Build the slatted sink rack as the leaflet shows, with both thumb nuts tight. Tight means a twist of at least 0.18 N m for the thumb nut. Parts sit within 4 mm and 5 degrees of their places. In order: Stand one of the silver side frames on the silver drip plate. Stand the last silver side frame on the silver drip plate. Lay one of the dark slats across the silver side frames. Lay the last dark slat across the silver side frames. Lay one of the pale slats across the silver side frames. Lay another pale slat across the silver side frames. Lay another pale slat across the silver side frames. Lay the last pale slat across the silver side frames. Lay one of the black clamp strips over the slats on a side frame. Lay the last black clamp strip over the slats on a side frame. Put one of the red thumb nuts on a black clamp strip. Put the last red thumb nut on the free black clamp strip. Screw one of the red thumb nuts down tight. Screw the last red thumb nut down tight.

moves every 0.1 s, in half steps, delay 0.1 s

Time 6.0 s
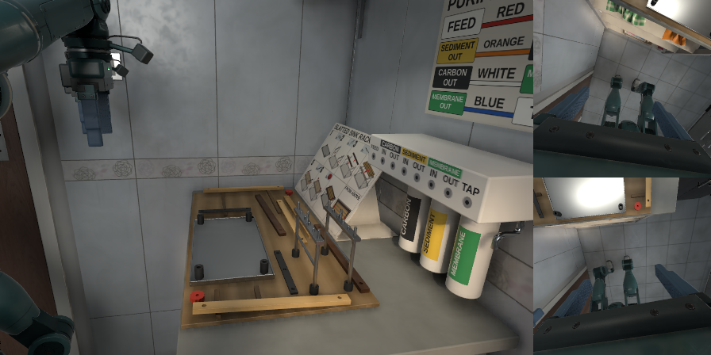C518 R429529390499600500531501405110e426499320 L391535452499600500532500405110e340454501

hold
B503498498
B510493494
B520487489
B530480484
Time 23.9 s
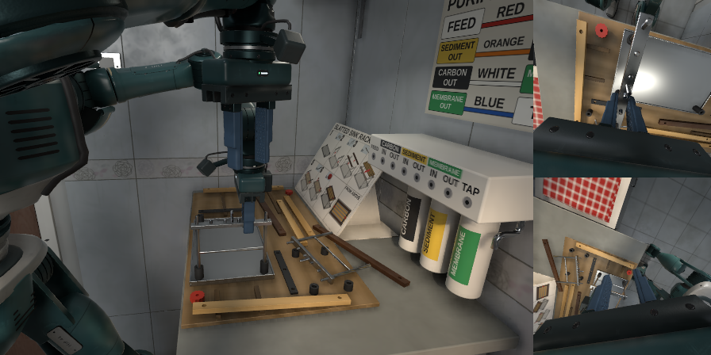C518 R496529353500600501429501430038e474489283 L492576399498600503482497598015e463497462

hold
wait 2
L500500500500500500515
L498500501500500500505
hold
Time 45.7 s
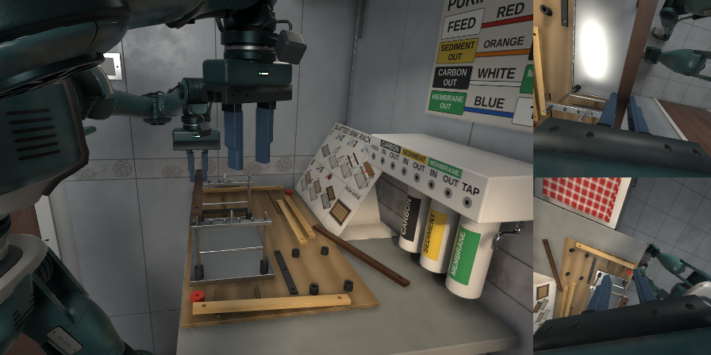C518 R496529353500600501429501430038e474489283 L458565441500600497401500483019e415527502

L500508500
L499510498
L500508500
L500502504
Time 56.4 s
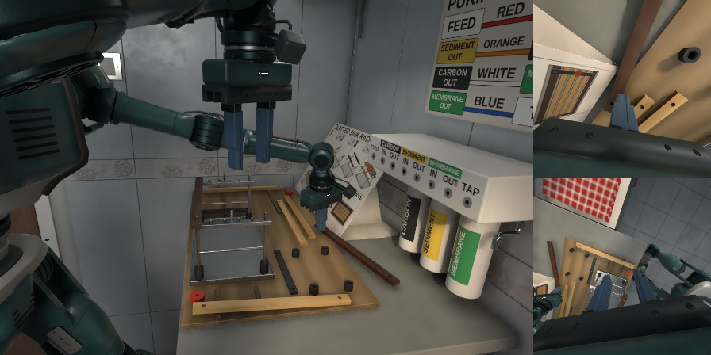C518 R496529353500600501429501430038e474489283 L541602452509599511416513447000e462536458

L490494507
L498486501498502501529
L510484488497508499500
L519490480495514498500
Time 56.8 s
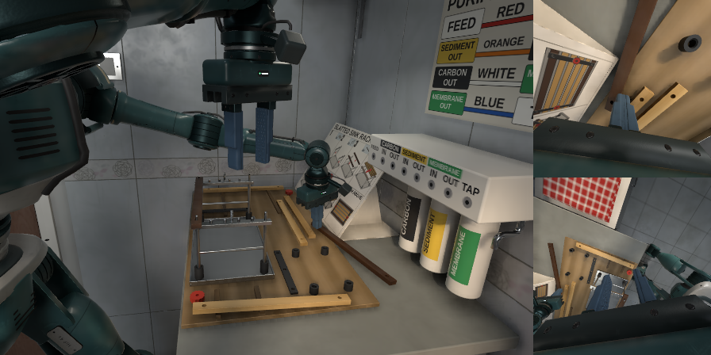C518 R496529353500600501429501430038e474489283 L540600453509599510416512448007e462535460

L523492473495516498500
L522492476495514498500
L513496485497510499500
hold
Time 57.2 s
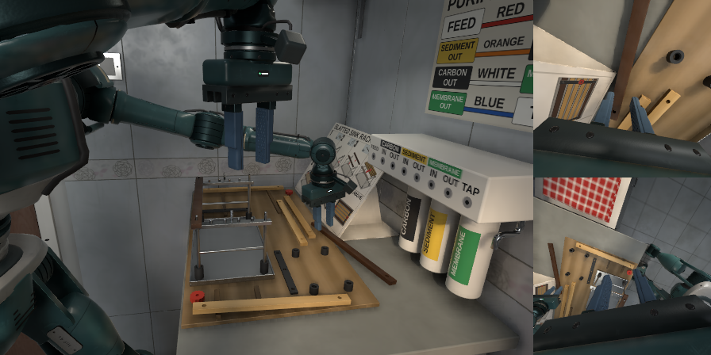C518 R496529353500600501429501430038e474489283 L544598448511599505411512456029e464534455

hold
hold
L504504503504498503500
L506510504508496503500
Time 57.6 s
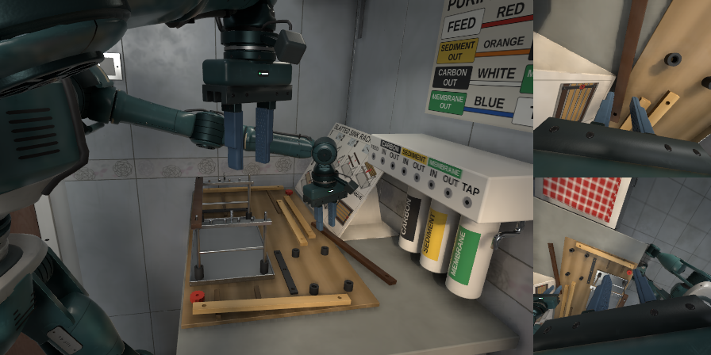C518 R496529354500600501429501430038e474489283 L544599448510599506410511457029e465533453

L507512501507496501500
L504514503
L502514504501500502500
L501516502501500502500
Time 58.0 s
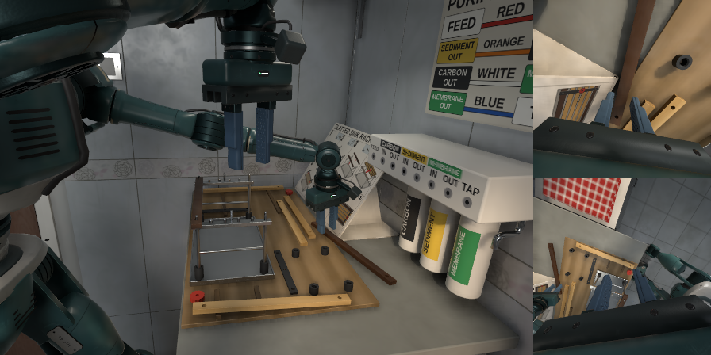C518 R496529354500600501429501430038e474489283 L545602449509599510411512456029e467533447

hold
L500504500
hold
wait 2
L500502500500500500471
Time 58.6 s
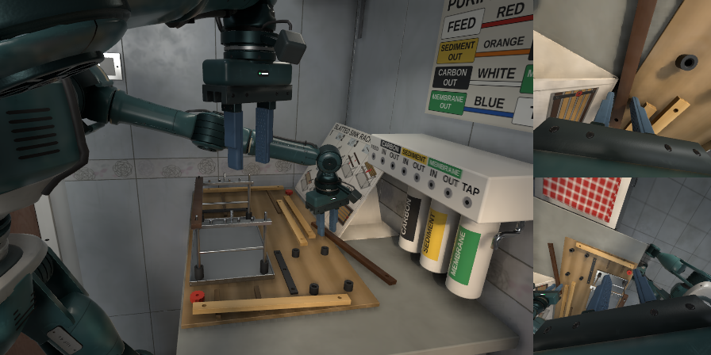C518 R496529353500600501429501430038e474489283 L546603449508599510411512456029e467533445

hold
hold
hold
hold
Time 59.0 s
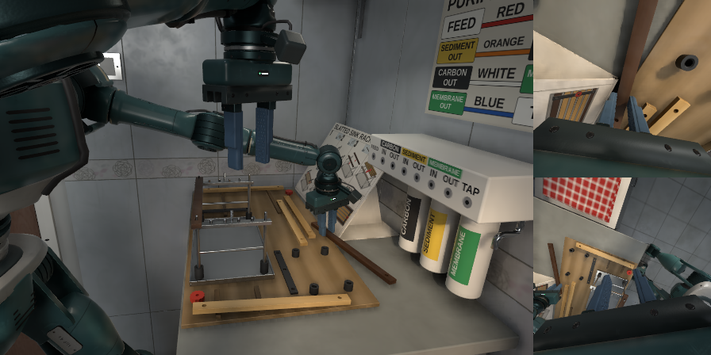C518 R496529353500600501429501430038e474489283 L546603449508599510411512456020e467533445

hold
L499478498
L498452496
L498428496
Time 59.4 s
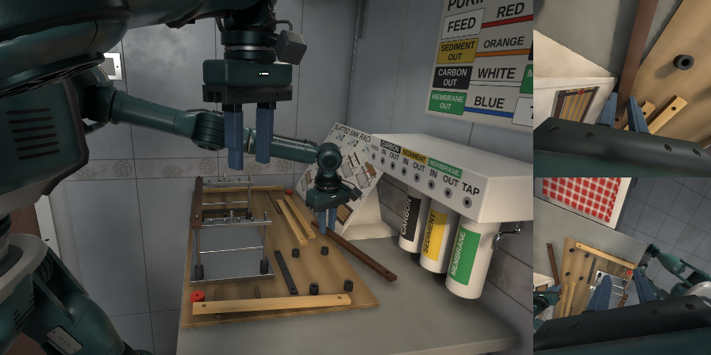C518 R496529353500600501429501430038e474489283 L545600449508599510411512456019e467533447

L499412498
L500400500
L497394499
L499390498e501446515
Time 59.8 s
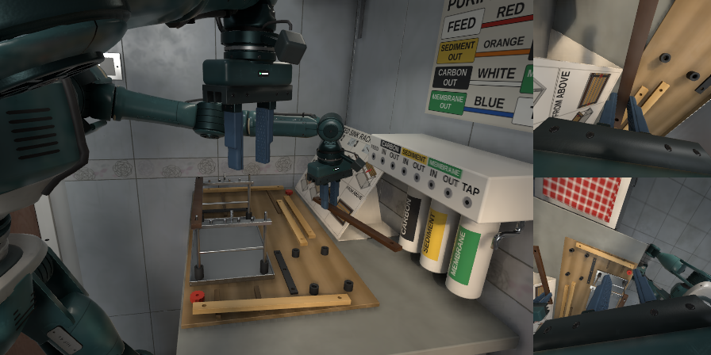C518 R496529353500600501429501430038e474489283 L545577448509599510411512456019e466524456

L500392500
L500392500
L499392498
L499390498
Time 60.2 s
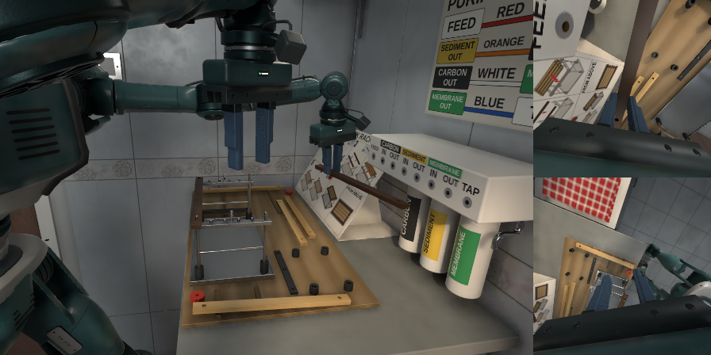C518 R496529353500600501429500430038e474489283 L545553448508599510411512456019e468512455

L499392498
L500394500
L500398500
L496420500499500498500
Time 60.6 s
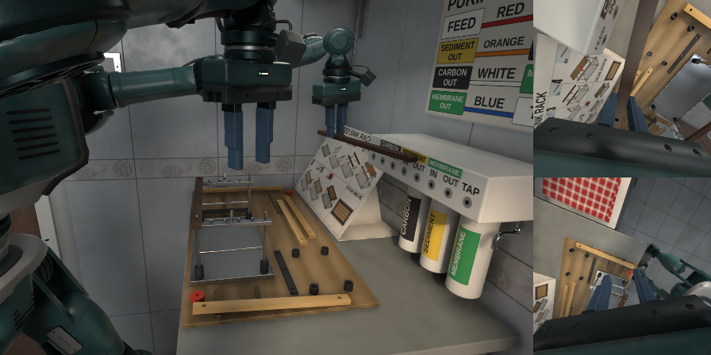C518 R496529354500600501429500430038e474489283 L545529448508599510411512456019e469497447

L488448499499502498500
L478476504498504501500
L467492505498506501500
L459500507498506501500e479526575
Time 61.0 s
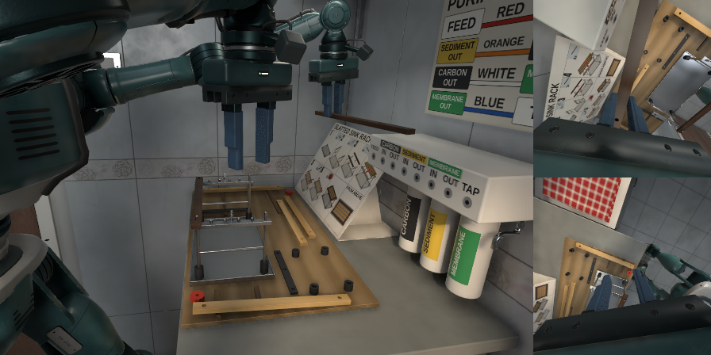C518 R496529353500600501429501430038e474489283 L541522448509599509410512458019e468494449

L456500506498506501500e471518569
L438506506498510501500e461514584
L417512507496514500500e442510601
L405518511496514502500e430502598
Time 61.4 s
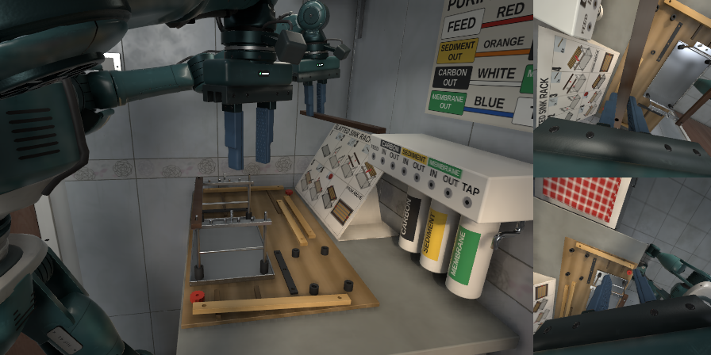C518 R496529353500600501429501430038e474489283 L529522450510599508407512464019e461499467

L404524509496514502500e425494588
L412534507495514503500e429496573
L420544505495512503500e439508557
L431552505497510504500
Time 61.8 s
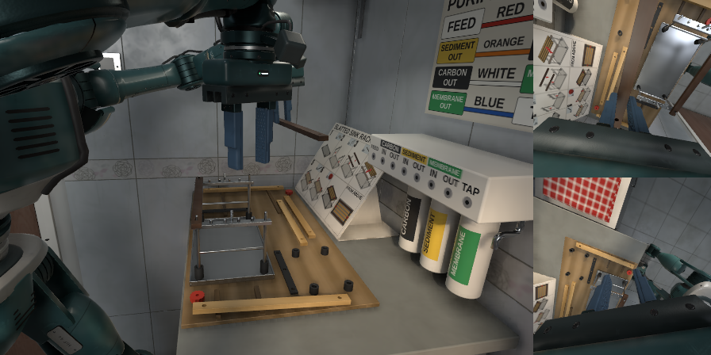C518 R496529353500600501429501430038e474489283 L507530452510599504404511475019e442500489

L440558505497510504500
L452566506496508502500
L460572504498506501500
L469578504
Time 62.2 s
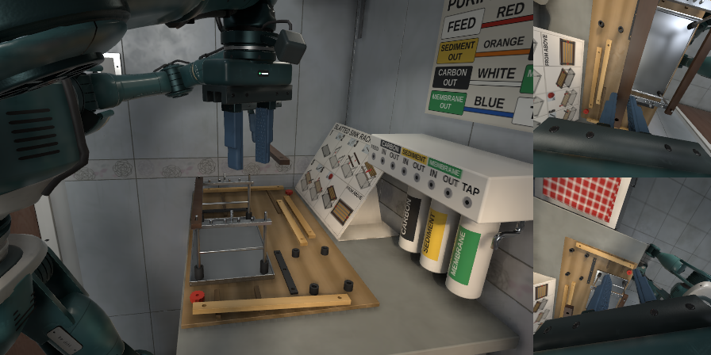C518 R496529353500600501429501430038e474489283 L497542453509600502402509480019e434505495

L477584502498504501500
L487580502
L494568501
L498542501
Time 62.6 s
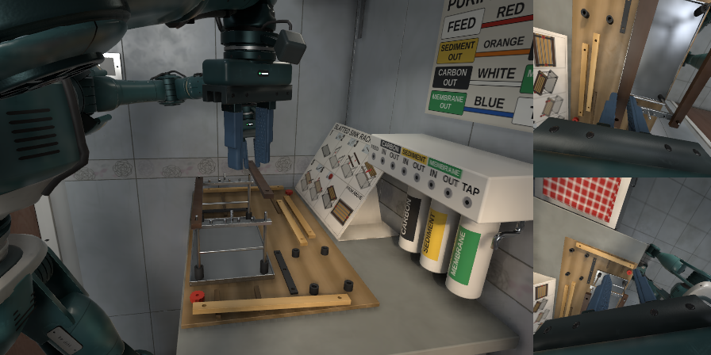C518 R496529354500600501429501430038e474489283 L492562453508600501402508482019e428513499

L500516500
hold
hold
L500498500502500499500
L501500502503500496500
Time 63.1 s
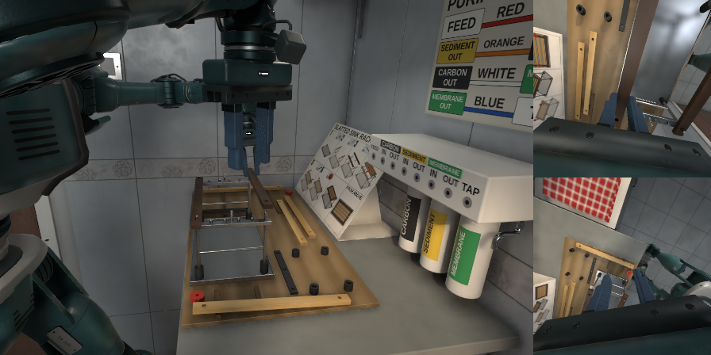C518 R496529353500600501429501430038e474489283 L492564453509600501402509482019e428514499

L499500503505500496500
L499500503505502496500
L501502502505502496500
L500506500
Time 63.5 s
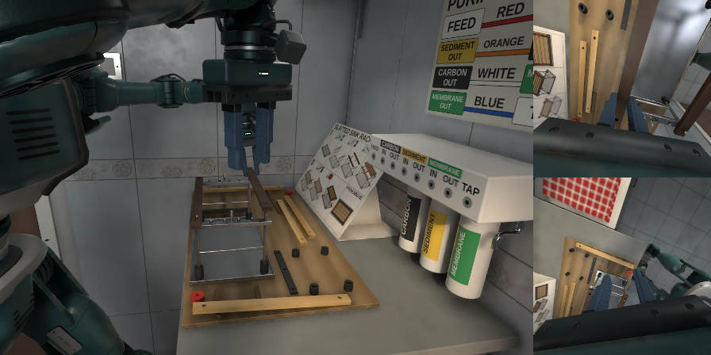C518 R496529353500600501429501430038e474489283 L492564454512599504402513484019e427513499

L500510500
L500510500
L500510500
L500510500
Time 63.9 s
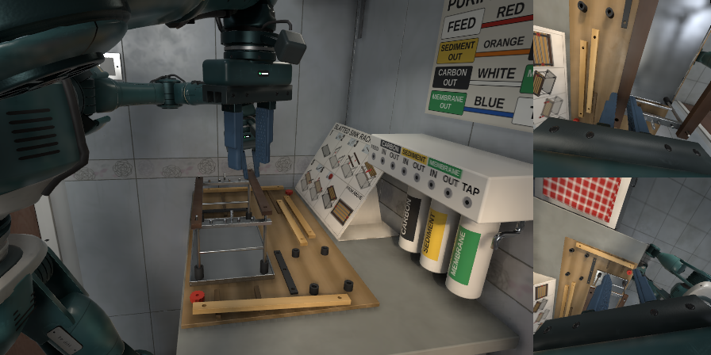C518 R496529353500600501429501430038e474489283 L492566454513599505402513484019e427514499

L500512500
L500510500
L500510500
L500510500
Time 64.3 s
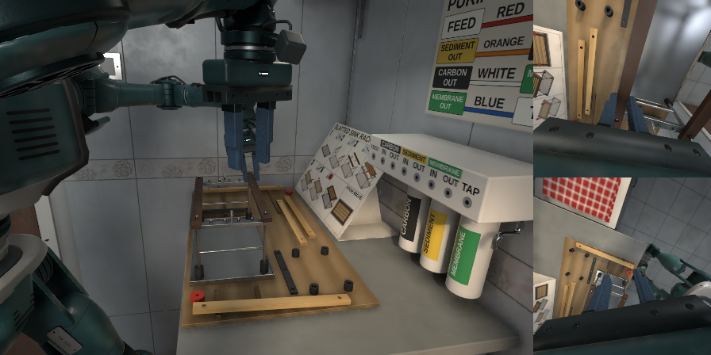C518 R496529353500600501429501430038e474489283 L492568454512599505402513484019e427515499

L500510500
L500510500
L500510500502500499500
hold
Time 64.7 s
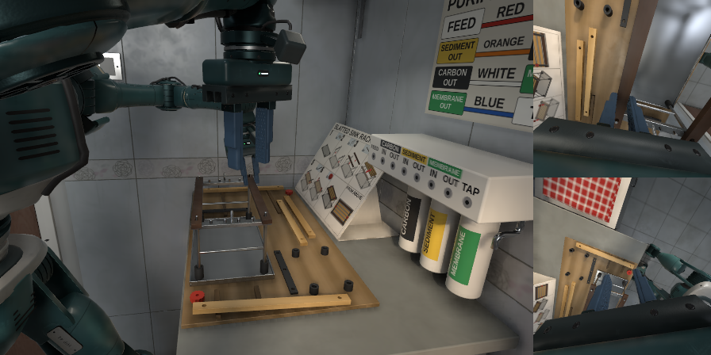C518 R496529353500600501429501430038e474489283 L492570454513599505402513483019e427516499

L500500500
hold
hold
hold
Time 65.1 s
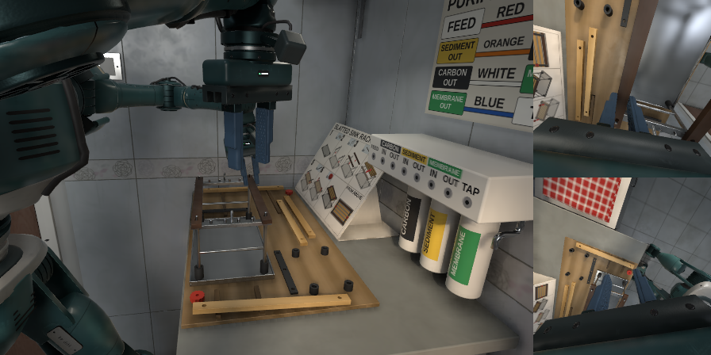C518 R496529353500600501429501430038e474489283 L492570454513599505402514483019e427516499

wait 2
L501500502500500500515
L501500502500500500513
L500500500
hold
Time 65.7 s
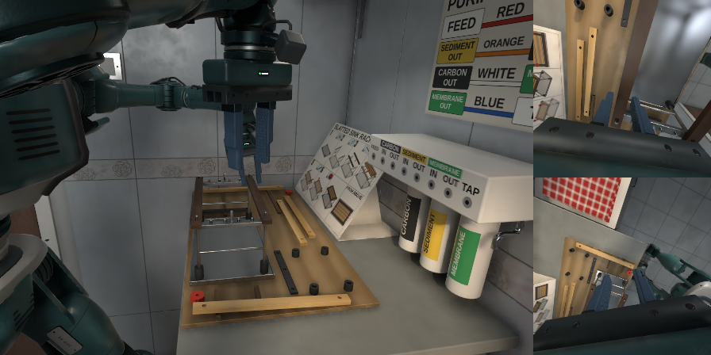C518 R496529353500600501429501430038e474489283 L492570454513599505402514483032e427516499

R501500502500504500500 L500492500
R507500505500514500500 L500474500
R512500510500526500500 L502464504
R516502514499538498500 L507468510
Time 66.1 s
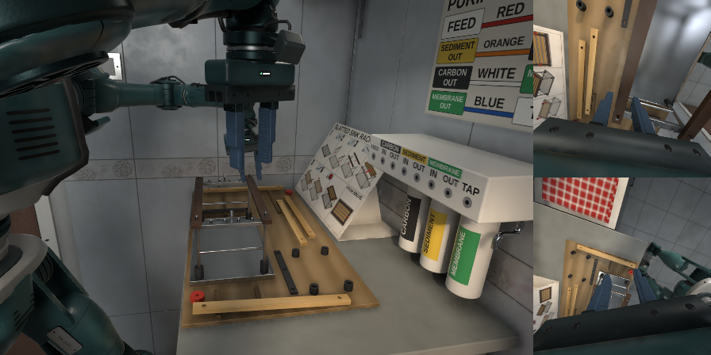C518 R497529355500600501422500438038e474489285 L492565454513599505402514483032e427514499

R519502517499546498500 L518478523499500503500
R520506519500550500500 L535488545
R522510518500550500500 L548498561499500503496
R522512518500548500500 L553508568498500505500
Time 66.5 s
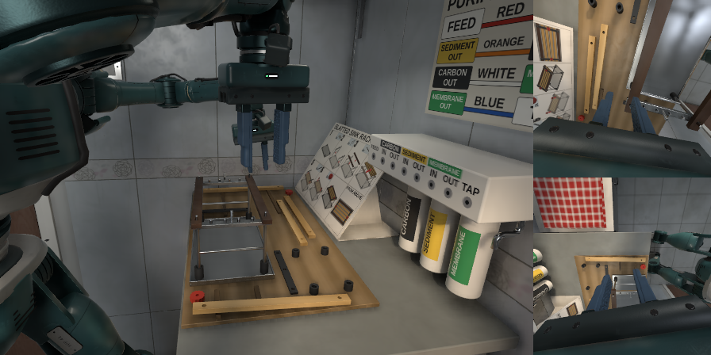C518 R502530358500600500405500470038e476488290 L499562463511599504402512483028e428514499

R520516519499548498494 L554516569
R519522517497548499500 L554526569499500503500
R519524517498548501500 L551538569499500503500
R522528518500548500500 L548552563499500503500
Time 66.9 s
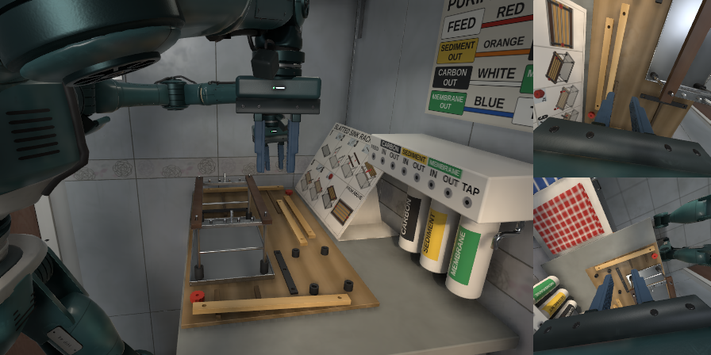C518 R506535362500600498400500507032e478488295 L511568478508600503402508483028e434516496

R522534518500548500500 L544562559499500503500
R520538519500548500500e507504523 L542570555499500503500
R520542519500548500500e507506523 L540574550
R519546517500548500500e510514524 L534578542500500500500
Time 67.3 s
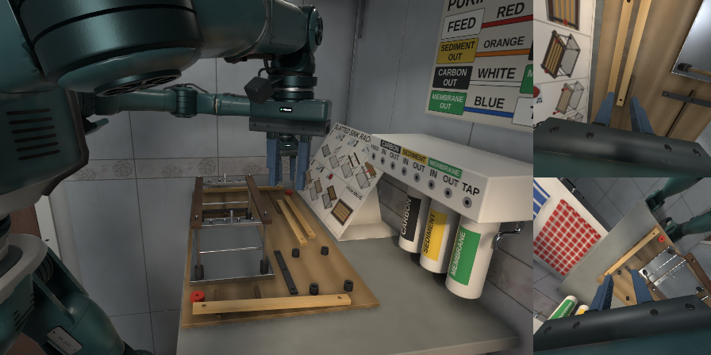C518 R511543367499600498410500543032e479490300 L520582490506600501402506483028e442521489

R519552517500548500500e510524522 L525574532501498502500
R520558519500548500500 L518564523
R520566519500548500500 L511546514
R520574519500548500500 L505524506
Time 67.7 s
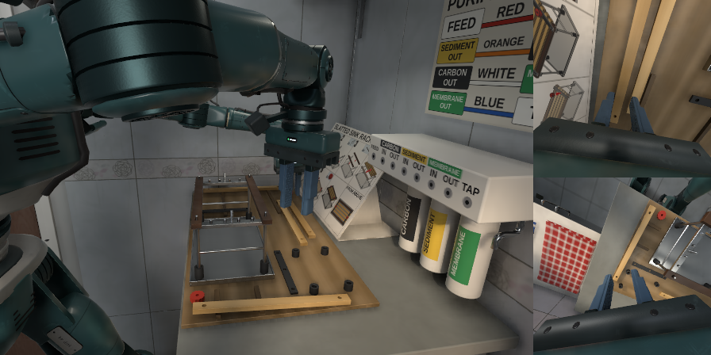C518 R515556371497600498432500573032e482496305 L524596496504600501402504482028e449527482

R520582519500548500500
R520590519500548500500 L500500500500500500500
R519596517500546500500
R519602517500542500500
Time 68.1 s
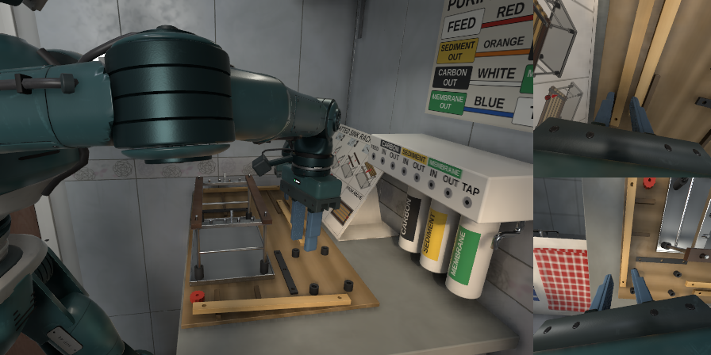C518 R519573374496600498458500591032e483504311 L525597496505600501402505482028e450527481

R516600514500534500500
R512590510500526500500
R508564507502516499500
R504530503502506499500
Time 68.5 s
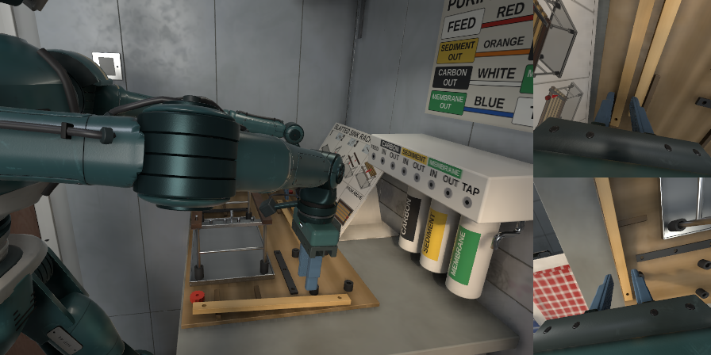C518 R522595377495600499482500598032e483518319 L525597496505600501402505482028e450527481

hold
hold
hold
hold
L502512499499500498500
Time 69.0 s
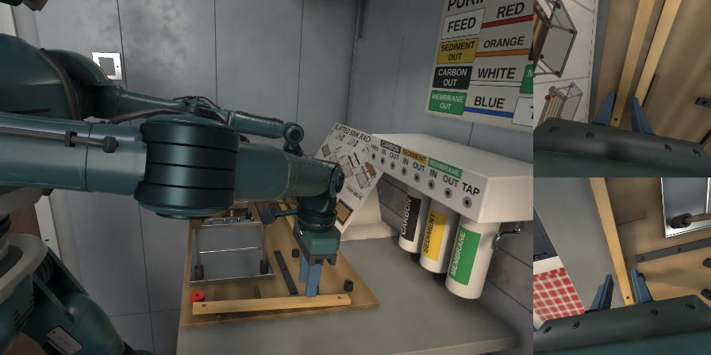C518 R522596377495600499483500598032e483518319 L525597496505600501402505482028e450527481

L504522500
L502516499
L502506499
hold
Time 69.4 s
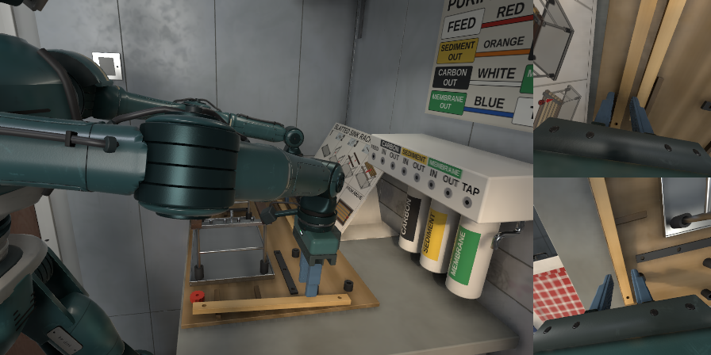C518 R522596377495600499482500598032e483518319 L525600496505600501402505482028e450529480

hold
hold
L499504498
L499508498
L500510500
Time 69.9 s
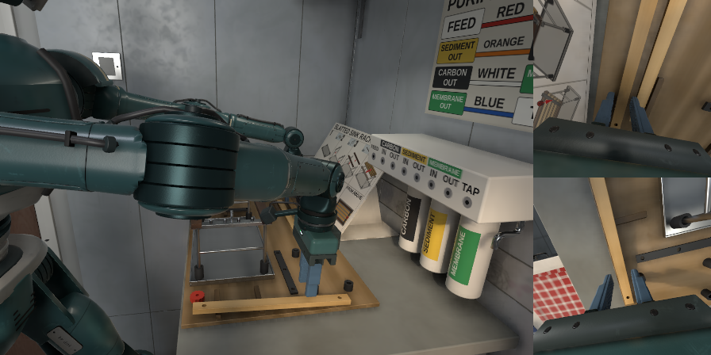C518 R522596377495600499482500598032e483518318 L525601496505600501402506482028e450529480

L502510499
L500510500
L500510500
L500510500
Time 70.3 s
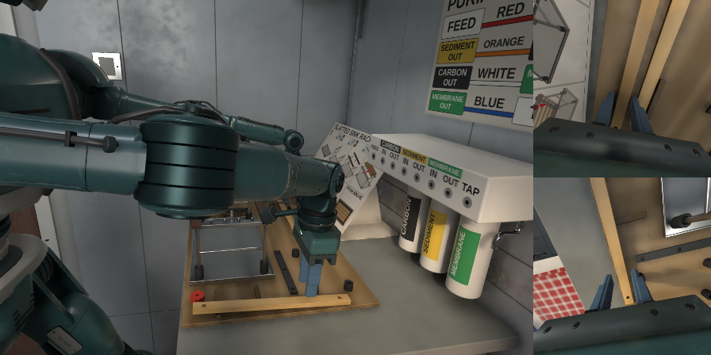C518 R522596377495600499482500598032e483518318 L525602496505600501402505482028e451530479

L500510500
L500510500
L502510499
L500500500
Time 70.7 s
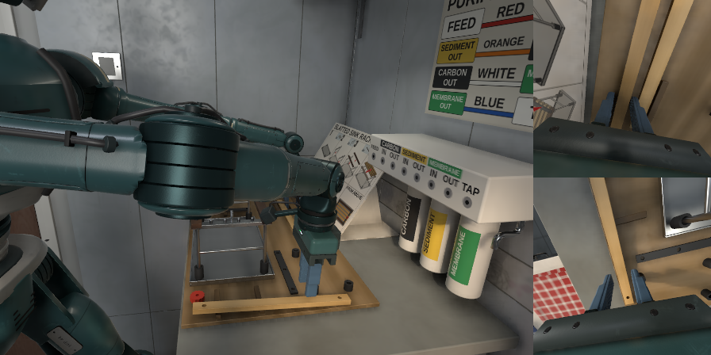C518 R522596377496600499482500598032e483518319 L525604496505600501402505482028e452531478

hold
hold
hold
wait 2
L501496502
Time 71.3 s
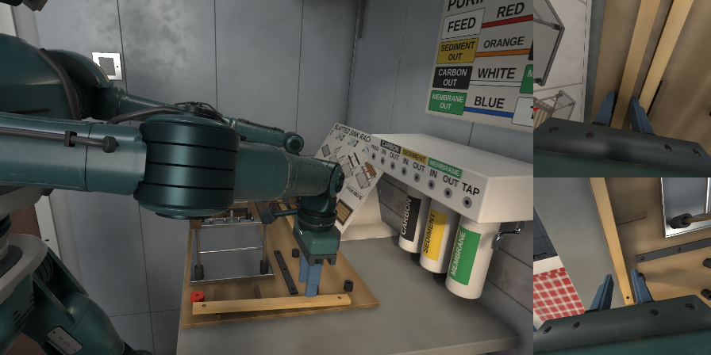C518 R522596377495600499482500598032e483518319 L525604496505600501402505482028e451531478

L501492502
hold
L499498498500500500472
hold
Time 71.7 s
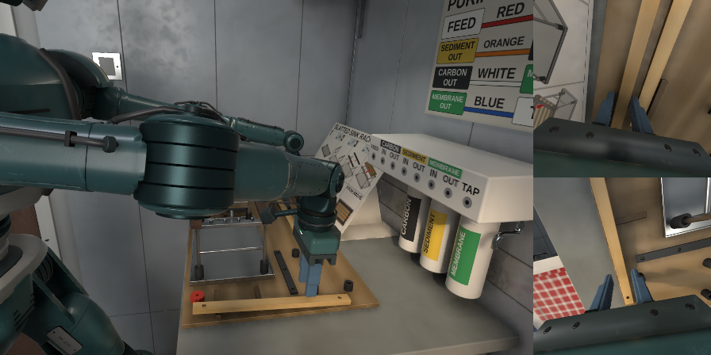C518 R522596377495600499482500598032e483518319 L525603496505600501402506482027e451530479

hold
hold
hold
hold
L500476500
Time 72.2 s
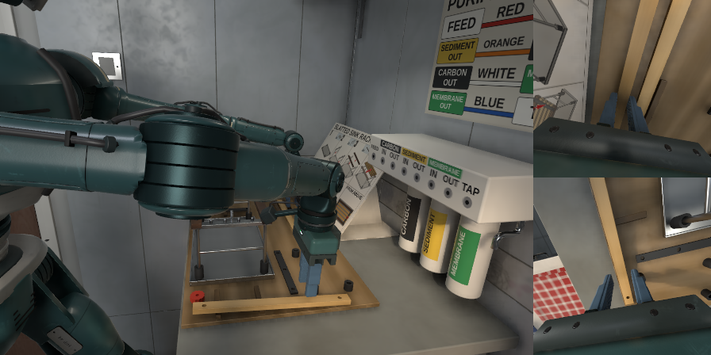C518 R522596377495600499482500598032e483518319 L525603496505600501402506482019e451530479

L500448500
L496426497
L493418490
L486420485
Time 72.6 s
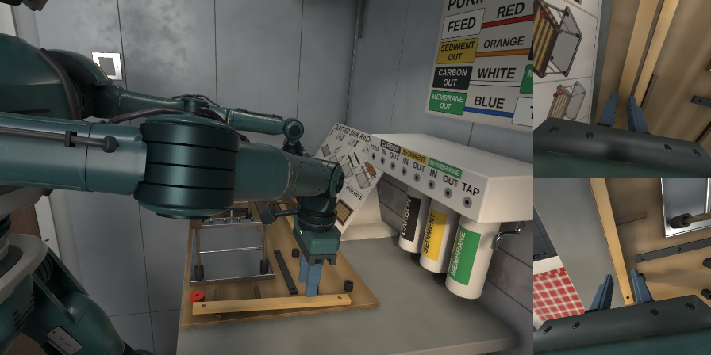C518 R522596377495600499482500598032e483518319 L525591495506600501402506482019e449526483

L481426478
L474432470
L467436465e467472529
L461444457e465474528
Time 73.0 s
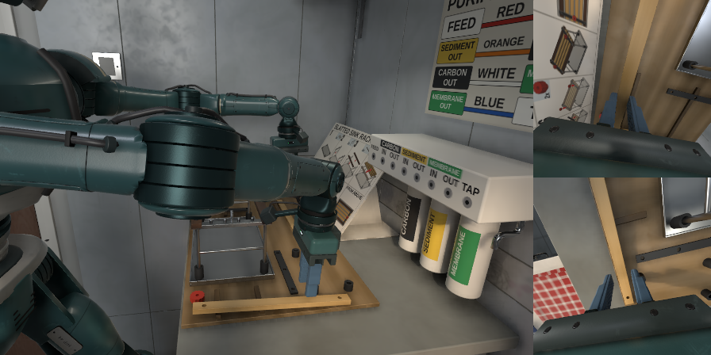C518 R522596377495600499482500598032e483518319 L519573489506600501402506482019e440518491

L456450450
L450456442
L444462436
L439470430
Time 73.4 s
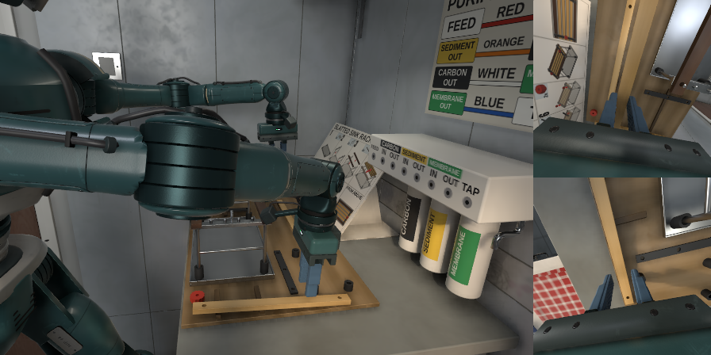C518 R522596377495600499482500598032e483518318 L508563476506600501402506482019e433515496

L434474423
L429480419499500503500
L429488419
L429494419e489494505
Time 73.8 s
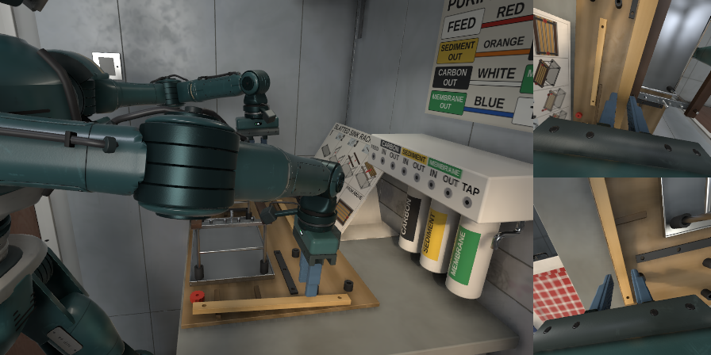C518 R522596377495600499482500598032e483518318 L493559459505600502402505482019e427514499

L431498422e493494503
L450508442e498500501
L472522465
L488536484
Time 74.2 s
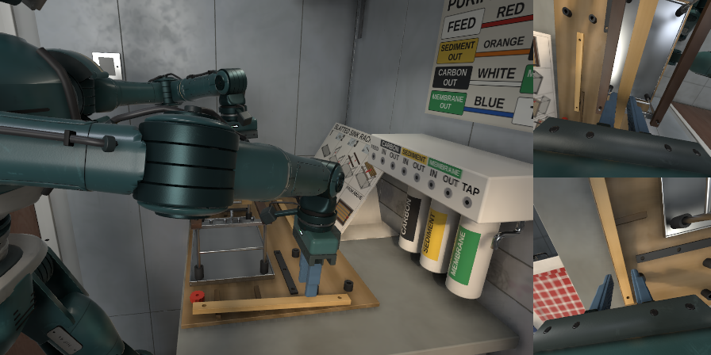C518 R522596377495600499482500598032e483518319 L482559447505600502402505482019e426514500

L497544495
L500530500
hold
hold
